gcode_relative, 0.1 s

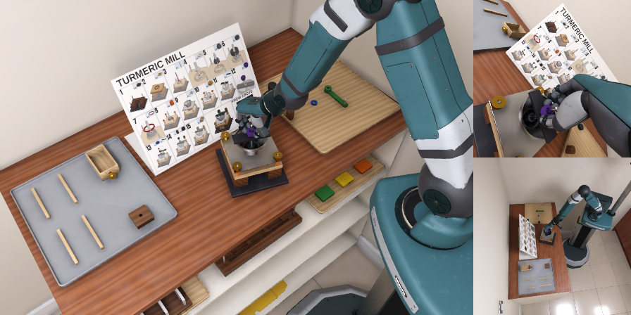R 325 -412 160, -6 -5 -100, 60 -80 0, 17, tips 16 29 124, 24 61 125, 6 61 125. Base. Camera 485 351 1029, -10 -61 -78, -99 17 -1

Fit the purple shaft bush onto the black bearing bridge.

G91 G1 X0.0 Y0.0 Z0.0 A0.0 B0.0 C0.0 S2.0
